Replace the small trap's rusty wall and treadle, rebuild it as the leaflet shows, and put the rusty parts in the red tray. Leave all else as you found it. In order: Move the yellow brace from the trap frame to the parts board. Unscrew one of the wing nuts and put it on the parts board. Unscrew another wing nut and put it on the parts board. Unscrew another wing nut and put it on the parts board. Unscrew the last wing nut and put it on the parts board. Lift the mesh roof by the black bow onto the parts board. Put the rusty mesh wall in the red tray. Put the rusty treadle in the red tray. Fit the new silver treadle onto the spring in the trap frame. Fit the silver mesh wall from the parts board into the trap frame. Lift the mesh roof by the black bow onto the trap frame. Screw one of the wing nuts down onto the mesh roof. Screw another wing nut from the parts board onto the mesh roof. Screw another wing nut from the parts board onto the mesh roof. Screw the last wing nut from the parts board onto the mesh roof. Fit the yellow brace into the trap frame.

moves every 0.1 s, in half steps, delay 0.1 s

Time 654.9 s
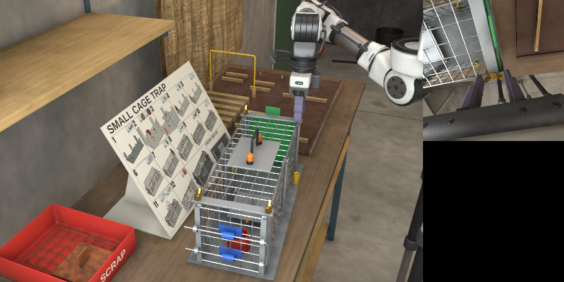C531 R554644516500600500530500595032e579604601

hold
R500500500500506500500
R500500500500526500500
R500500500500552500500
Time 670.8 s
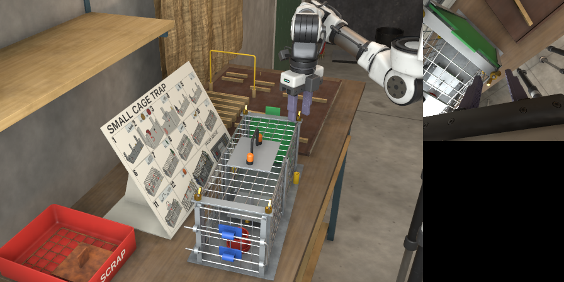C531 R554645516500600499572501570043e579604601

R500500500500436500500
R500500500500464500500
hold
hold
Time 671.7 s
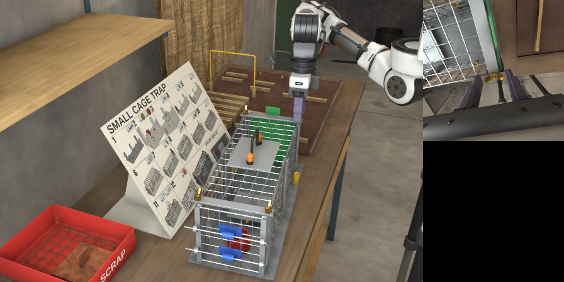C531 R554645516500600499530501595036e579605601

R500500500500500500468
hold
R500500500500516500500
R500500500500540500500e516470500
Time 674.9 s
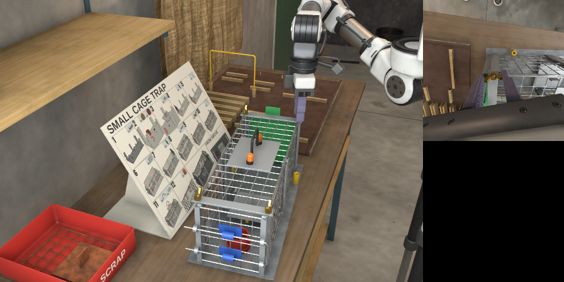C531 R554645516500600500494500400031e584596601

R500504500500506500500
hold
R500504498500506500500
hold
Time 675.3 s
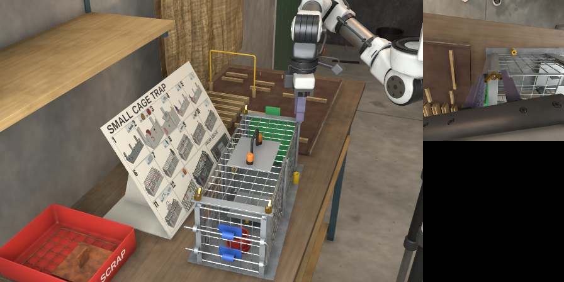C531 R554645516500600500492500400031e584595601

R500502500498506500500
hold
R498502500500506500500
R498502500500506500500
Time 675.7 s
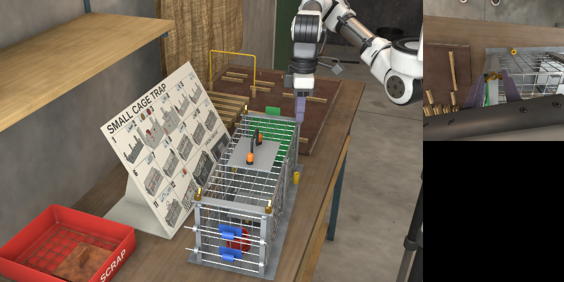C531 R554645516499600500489500401031e584595601

R498502500500506500500
R498502500500506500500
R498502500500506500500
R498502500500506500500
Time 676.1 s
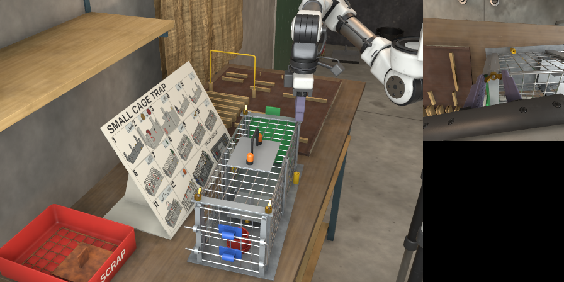C531 R554645516500600500486500401031e585594601

R498502500500506500500
R498502500500506500500
R498502500500506500500
R498502500500506500500
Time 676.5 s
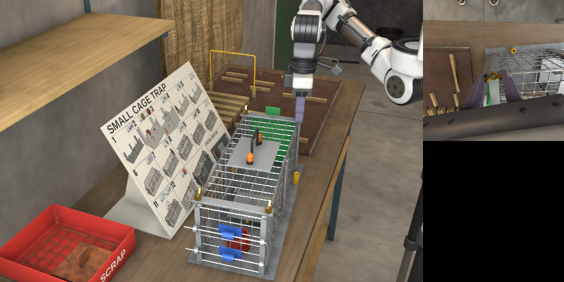C531 R554645516500600500483500401031e585594601

R498502500500506500500
R498502500500506500500
R498502500500506500500
R498502500500506500500
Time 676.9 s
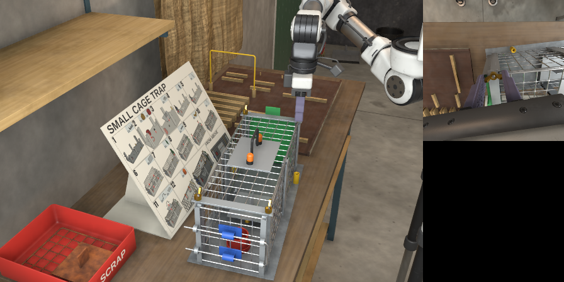C531 R554645516500600500480500402031e585593601

R498502500500506500500
R498502500500506500500
R498502500500506500500
R498502500500506500500
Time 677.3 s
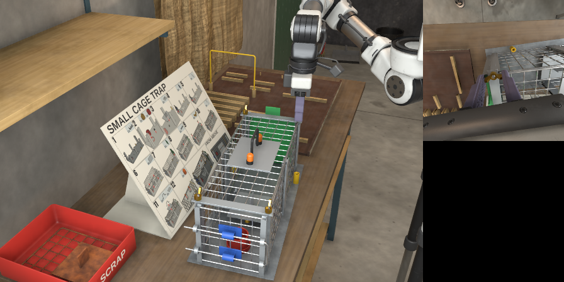C531 R554645516500600500478500403031e585593600

R498502500500506500500
R498502500500506500500
R498502500500506500500e498504502
R498502500500506500500
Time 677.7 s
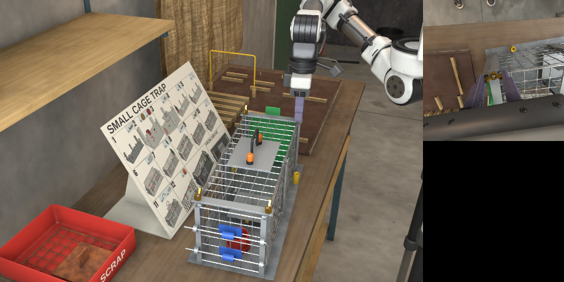C531 R554645516500600500475500403031e586592600

R498502500500508500500e496508502
hold
R500502500500506500500
R500502500500506502500e498506502
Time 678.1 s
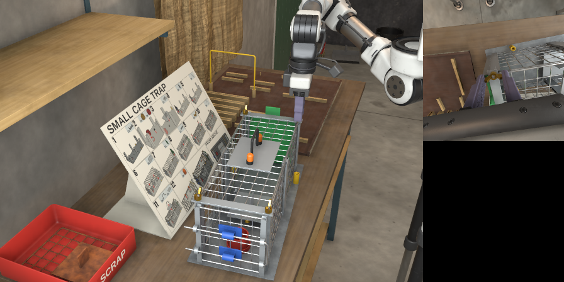C531 R554645516500600500472500404031e585594601

R500502500500508502500
R500502500500512500500e492516503
R500502500498514500500
R500502500498514500500
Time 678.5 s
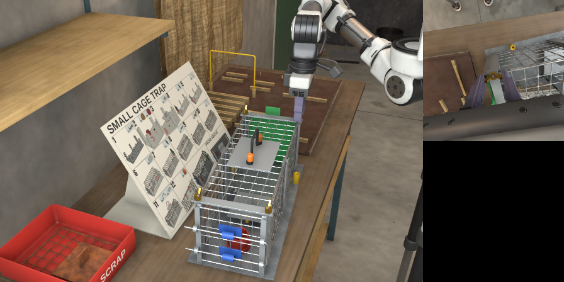C531 R554645516500600500467500406031e584595601

R498502500500516500500
R498502500500516500500
R498502500500516500500
R500502500500514500500
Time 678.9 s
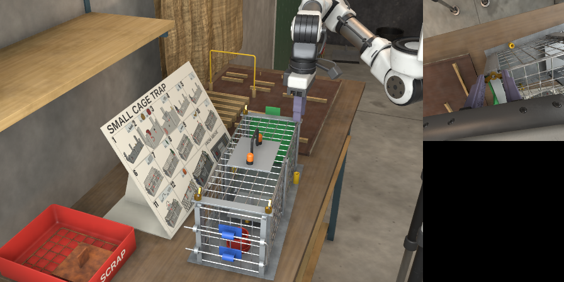C531 R554645516500600500459500409031e584595601

R500502500500512500500
R500502498500510500500
hold
hold
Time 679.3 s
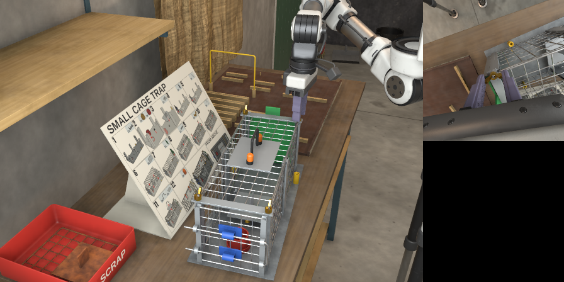C531 R554645516499600500453500412031e585593601

R500500500500500500500
hold
hold
hold
R500500500500500500515
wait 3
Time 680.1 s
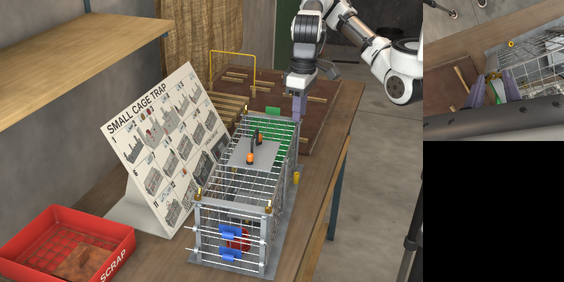C531 R554645516499600500452500412038e585593601

hold
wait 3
R500480500
R500456502500502500500
R494432519
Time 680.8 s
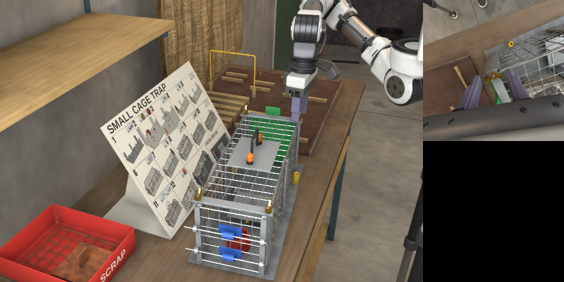C531 R554644516500600500452500412046e586593600

R488426540
R477448567498498498500
R467478586e536536536
R464496598500498500500
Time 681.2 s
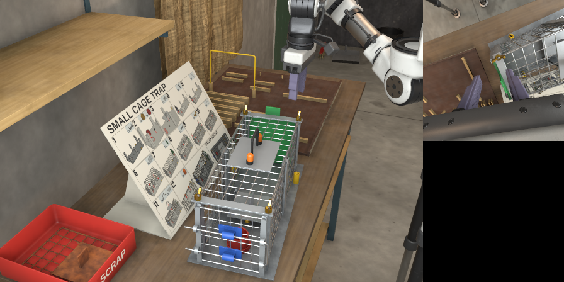C531 R552631523499600500452500412046e591591603

R465498600502498500500
R467498600502498500500e559506526
R467500602502498500500
R467500604502498502500e550506519
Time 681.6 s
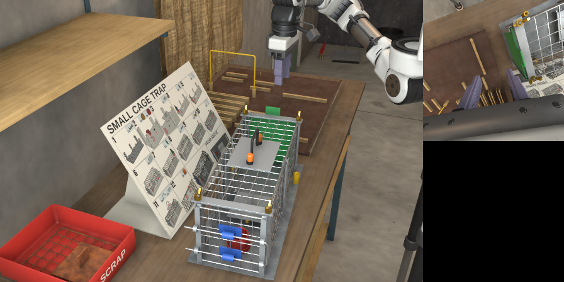C531 R545630544500600499454499411046e601597610

R465502602500498500500e548496513
R467500604500498500500
R471496604
R471498604502498502500e521508508
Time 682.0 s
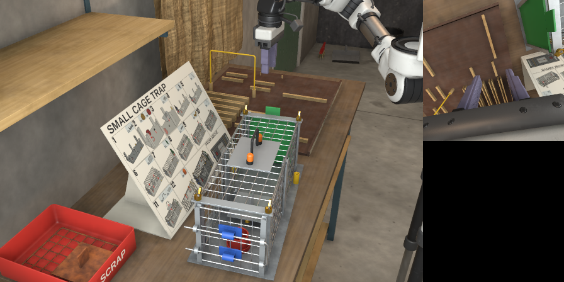C531 R538630565500600499455500411046e610597613

R467500602e522484498
R465500604502498500500
R463500605500496500500
R459502603
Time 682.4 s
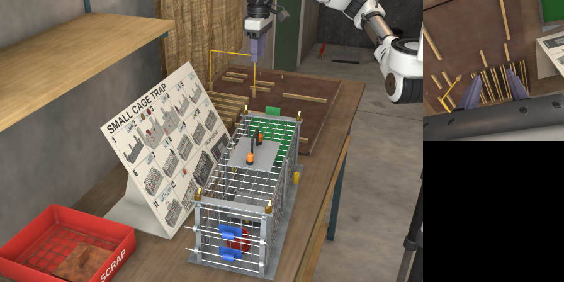C531 R532629586500600500456500410046e614597613

R458504599502498502500
R460504599502498502500
R461504601
R459504601500498500500
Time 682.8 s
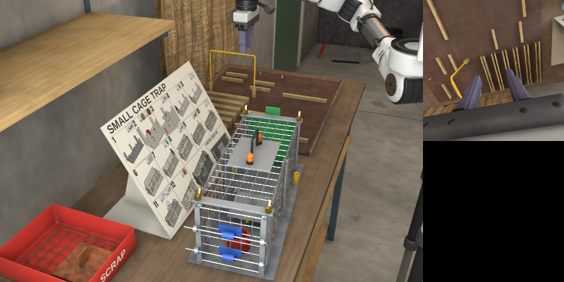C531 R524630607500600500458500409046e610599613

R458504599
R458504597502498502500
R460506595502496502500
R465518584
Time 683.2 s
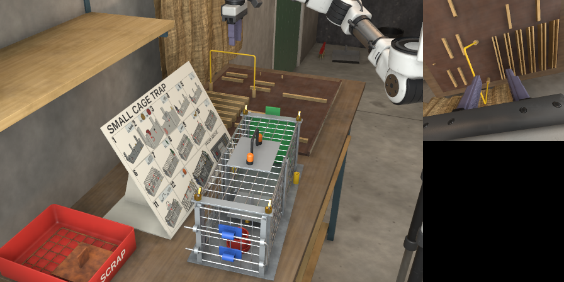C531 R517631628500600499459499409046e601600611

R471530568
R480536540
R490534515
R494522501
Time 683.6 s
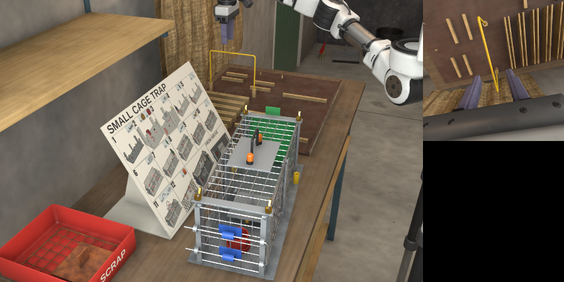C531 R512636642500600499460499408046e590603607

hold
R498502498
hold
hold
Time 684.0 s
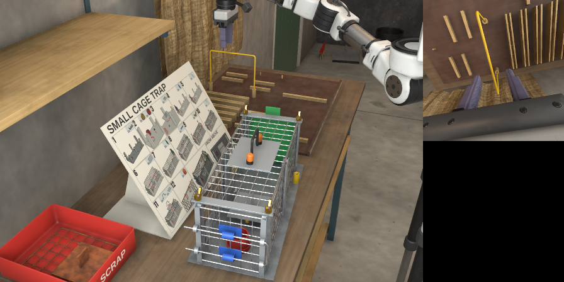C531 R511639643500600500460500408046e591604608

hold
R500504500500500500476
R500510502
R498518504
R498524504
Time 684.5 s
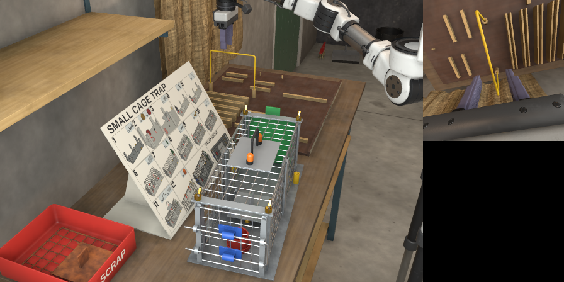C531 R511640643500600500460500408041e591605608

R498526502
R500526502
R500520500
R500512500
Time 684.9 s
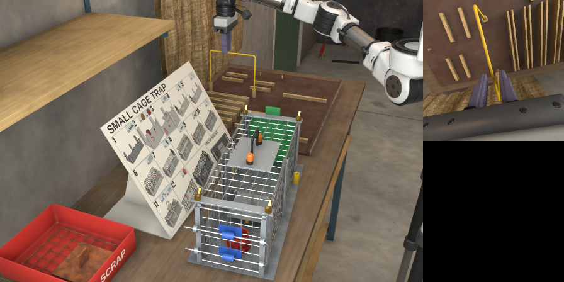C531 R511645643500600500460500408022e592607609

hold
R500502500
hold
hold
R500500500500500500478
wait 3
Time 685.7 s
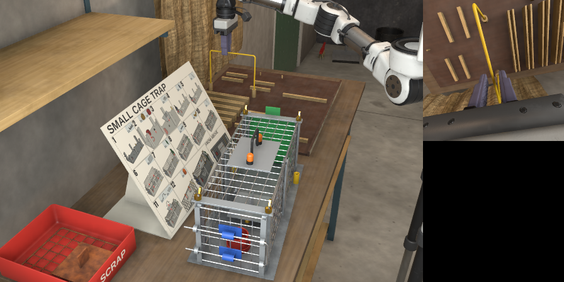C531 R511646643500600500460500408022e592608610

hold
hold
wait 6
R500496500
R498490500
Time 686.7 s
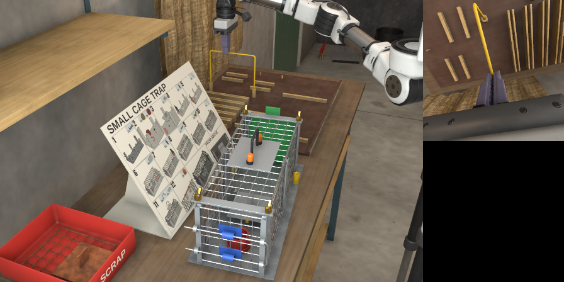C531 R511646643500600500460500408003e592608610

R498482500
R498478500
R500474500
R502474500
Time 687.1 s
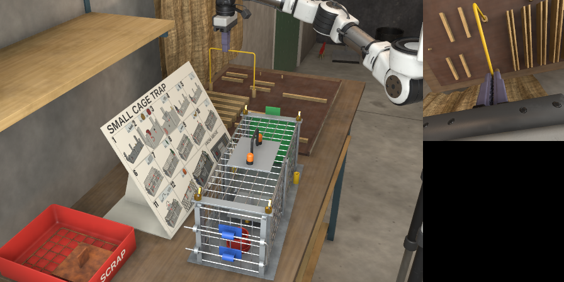C531 R510643643500600500460500408003e591607609

R502474500
R502476500
R500478500
R500480500
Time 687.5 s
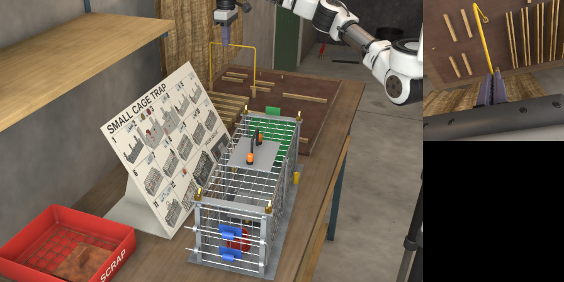C531 R511638643500600500460500408003e590604608

R500484500
R500490500
R500496500
R500498500
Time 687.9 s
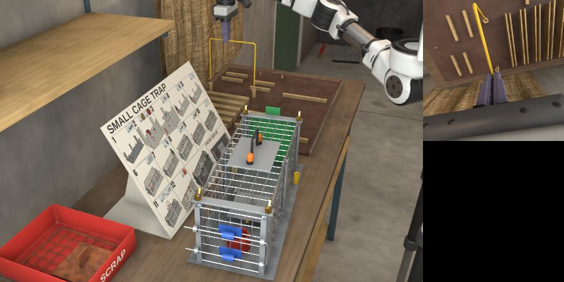C531 R511635643500600500460500408003e589602606

hold
hold
R503482494
R506464485
R514446466
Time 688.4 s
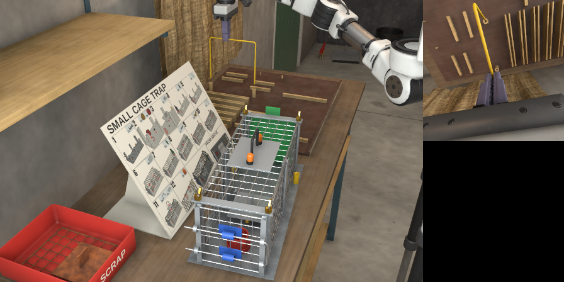C531 R511633643500600500460500408003e589602606

R520442445
R526448429500498500500
R532458420
R533466416498496498500
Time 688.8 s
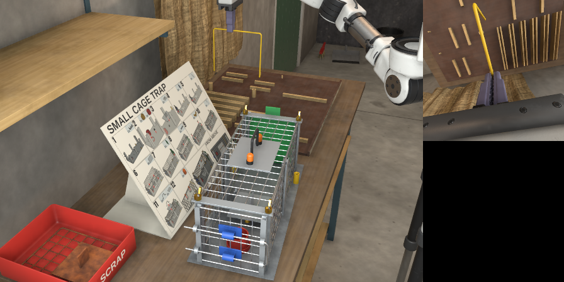C531 R515622631499600501461500408003e595596607

R533466416
R533466416
R533466416500498500500
R531468414
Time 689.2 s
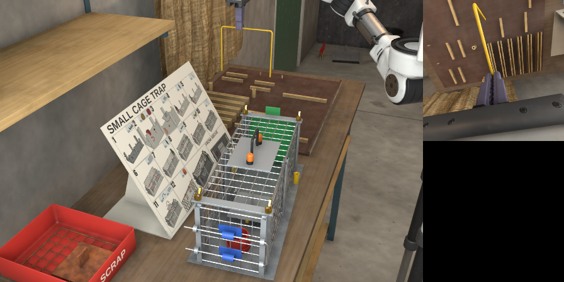C531 R522615614500600500462500407003e604592609

R529468414498498500500
R529468414498498498500
R531468414
R531470412500496500500
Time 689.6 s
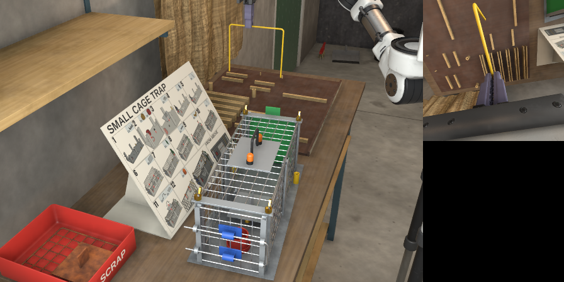C531 R528609597500600500464500407003e609588608

R529470412
R527472413
R523474411498498498500
R514480408
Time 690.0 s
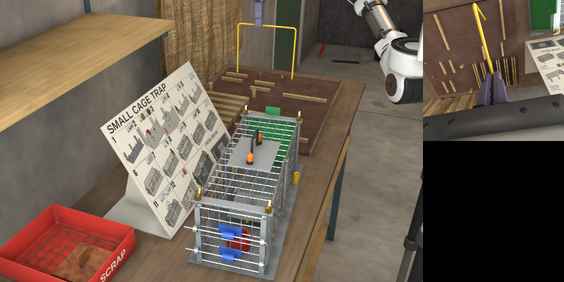C531 R533603579499600501465500406003e611583606

R506486405
R496492406500498500500
R492496406e452494481
R488498407498498500500e438506483
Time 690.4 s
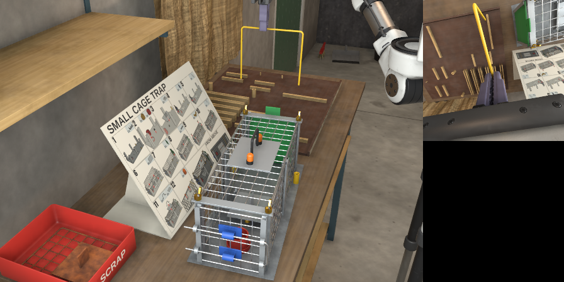C531 R534600560500600501467501406003e607577601

R486498407498498500500
R486498405e438498466
R488496405500498500500e432504465
R488498405
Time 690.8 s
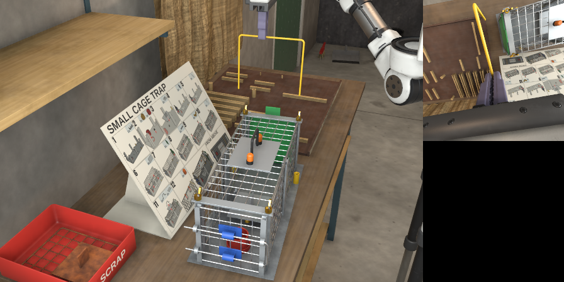C531 R531600540500600500467500405003e595577596

R486496407e437498455
R488496407e433506453
R488500409498498500500
R489506417e450500451
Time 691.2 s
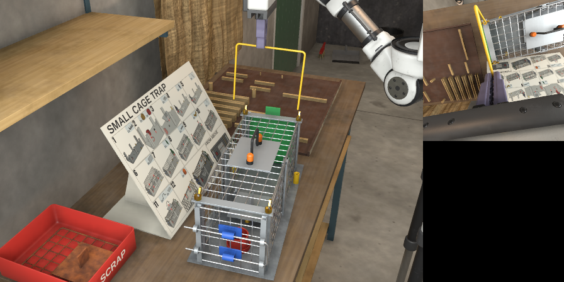C531 R528599521500600500468500405003e581577587

R492508426500498500500e447514455
R495516450
R495522476
R499516494
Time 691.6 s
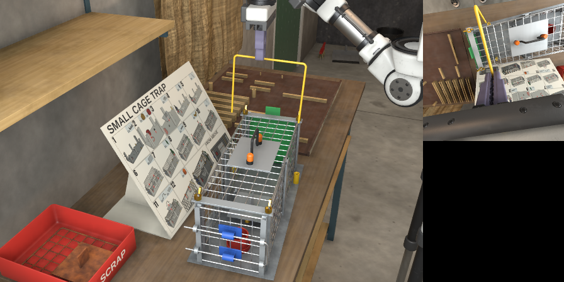C531 R526602508500600500469500405003e571579578

R500506498
hold
hold
hold
R500504502
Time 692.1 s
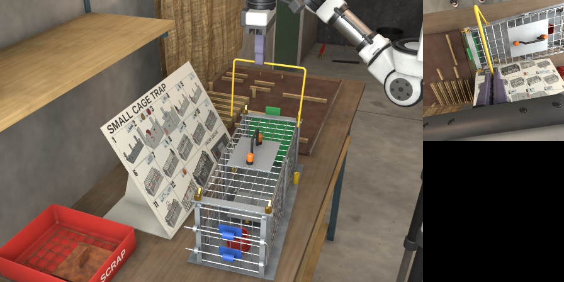C531 R526603508500600500469500405003e571580578

R500508502500500498500
R500512502500500496500
R500514500499500494500
R500524500499500494500
